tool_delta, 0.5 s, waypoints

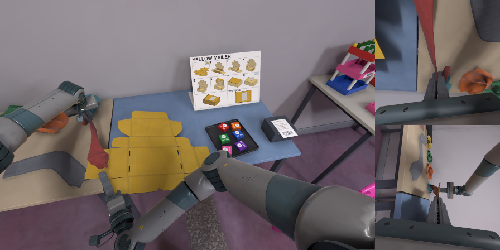R -312 620 322, -58 0 82, 16 -98 11, 3. L -494 642 653, -23 89 39, -86 0 -51, 4. Base. Camera 1512, 0 73 69, 100 0 0

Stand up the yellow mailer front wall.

R504498483500501500497 L481502500500495499502 B500500500
